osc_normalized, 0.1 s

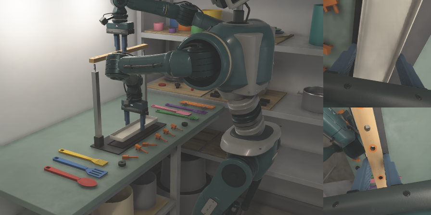R 537 6 381, -1 -1 -100, 100 3 -1, 23. L 475 5 52, 1 -1 -100, 100 2 1, 69. Base. Camera -462 1265 694, 50 -80 -33, -84 -54 0

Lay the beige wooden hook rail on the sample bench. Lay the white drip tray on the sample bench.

[0.000, 0.000, 0.005, 0.000, 0.000, 0.000, 1.00, -0.001, 0.000, 0.002, 0.000, 0.000, 0.000, -0.07, 0.000, 0.000, 0.000]
